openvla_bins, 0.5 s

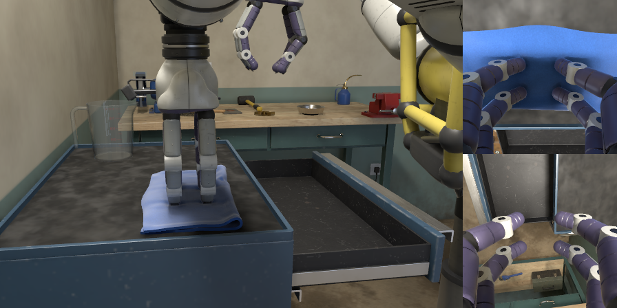R 92 -245 1132, -11 97 23, -99 -7 -15, 51, tips 29 -39 235, 29 38 235, -29 38 235, -29 -38 235. L -79 61 802, 0 97 24, -14 -24 96, 49, tips 29 37 234, 29 -37 234, -29 -38 235, -29 37 234. Camera 1242, 0 -97 -24

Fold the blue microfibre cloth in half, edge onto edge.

128 128 128 128 128 128 65 128 128 128 128 128 128 128 128 128 128 128 128 128 128 128 128 128 128 16 128 115 125 128 146 123 128 146 123 128 110 123
